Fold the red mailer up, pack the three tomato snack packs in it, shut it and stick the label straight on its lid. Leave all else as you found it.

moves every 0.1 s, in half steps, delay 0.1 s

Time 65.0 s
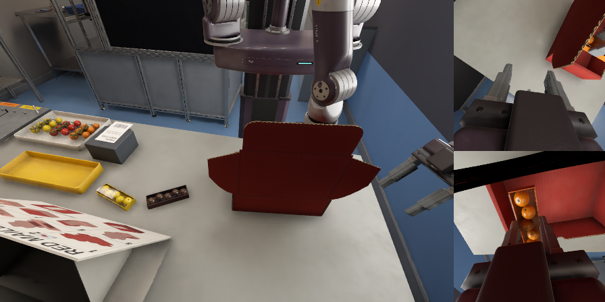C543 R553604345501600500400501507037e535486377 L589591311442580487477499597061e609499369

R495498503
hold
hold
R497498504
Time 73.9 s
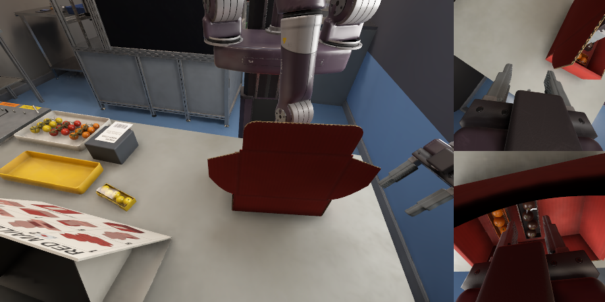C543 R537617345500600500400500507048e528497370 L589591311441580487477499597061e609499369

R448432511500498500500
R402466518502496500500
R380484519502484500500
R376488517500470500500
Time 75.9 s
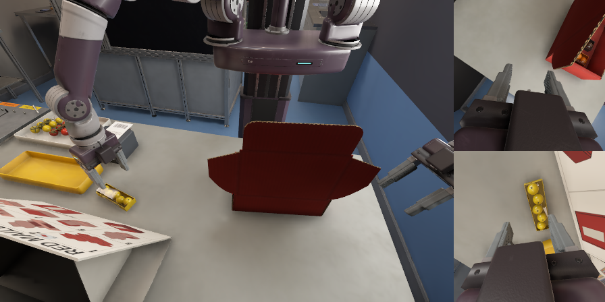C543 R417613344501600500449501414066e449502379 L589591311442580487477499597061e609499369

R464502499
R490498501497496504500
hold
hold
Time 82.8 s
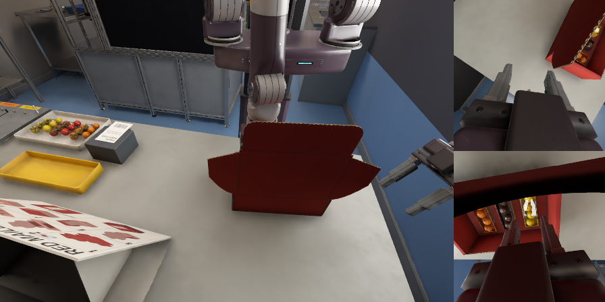C543 R520604346501600498400501499040e513482374 L589591311441580487477499597061e610499369

R468440495488446488500
R470442498490446488500e457460530
R470442498487446490500e458462528
R471442494487446490500
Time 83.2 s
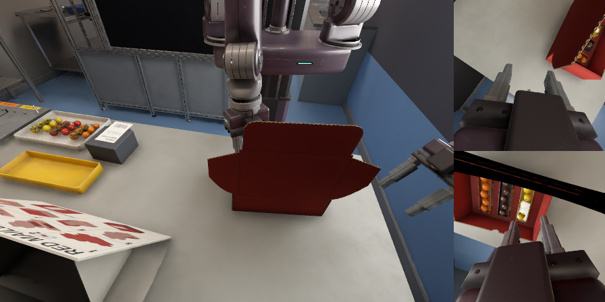C543 R513591345512599491409508460040e504472381 L589591311441580487477499597061e610499369

R473442492488446488500
R473444488488446488500
R472444482488446488500
R473446476488444488500
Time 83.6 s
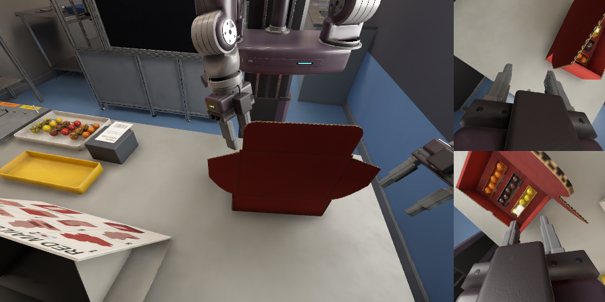C543 R507578343525596489433509427040e495465388 L589591311441580487477499597061e610499369

R478452467487444490500
R484466453487446490500
R490478446488448488500
R494486455489458490500
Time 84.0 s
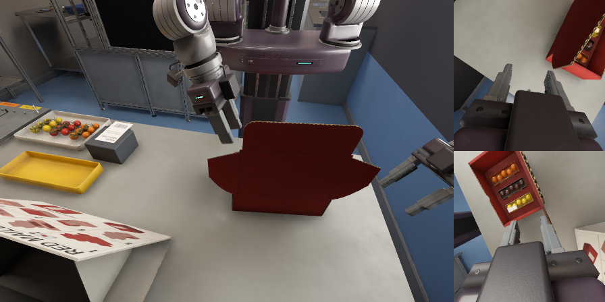C543 R502568335536593493469504405040e489465387 L589591311442580487477499597061e609499369

R496492469493470493500
R498496486494486497500
R500498498
R502498502500500500500
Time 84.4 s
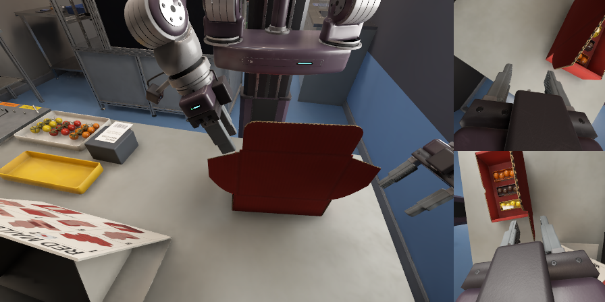C543 R501567327542591497493500400040e487470382 L589591311442580487477499597061e609499369

R500498502
hold
R504500501 L496498501
R532504501 L486498502
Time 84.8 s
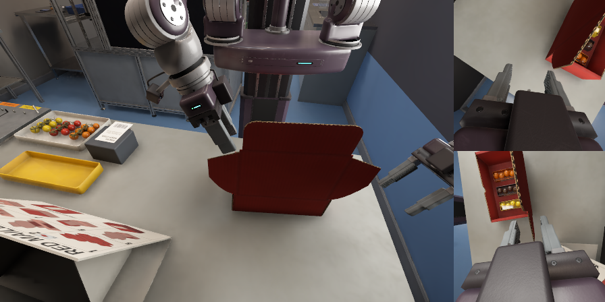C543 R501566327542591497493500400040e487470382 L589591311442580487477499597061e610499369

R563510501498500500484 L473498504
R577512501 L467498505498500498500
R573510500500500500476 L469498506
R544506500 L479498505
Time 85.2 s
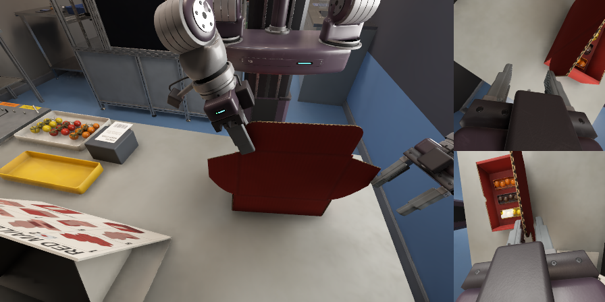C543 R513569327542591497493500400024e493471381 L584591311442580487477499597061e607498369

R520504503 L485498504
hold
L497498506
L499498522
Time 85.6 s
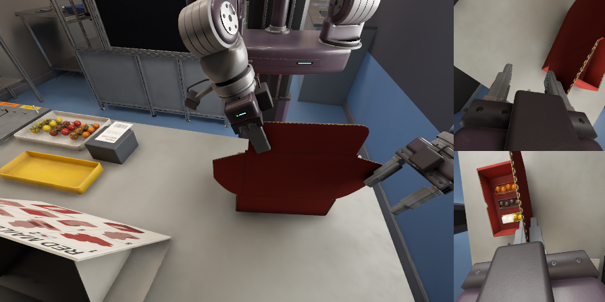C543 R518569326542591497493500400006e496471381 L581591312442581487477500597061e605497369

L496498540
L491498547500502500500
L483498546500504500500
L472498540502510500500
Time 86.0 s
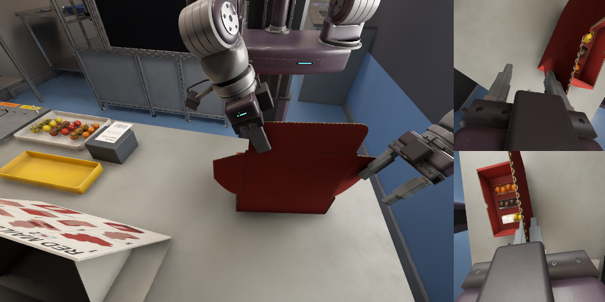C543 R518569327542591498495500400007e496471380 L581591318443581486477500597060e605494373

L463498533502514502500
L456498524500516502500
L451498519500518500500
L448498513502520500500
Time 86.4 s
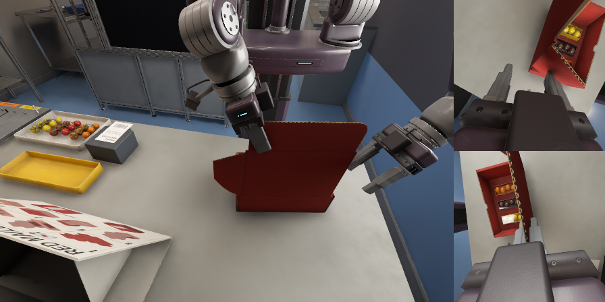C543 R519569327542591498495500400007e496471380 L574591325441580491486501599060e601492375

R500502502 L447498503502522502500
L453498491500522502500
L462498486500520500470
L477498491500512500500
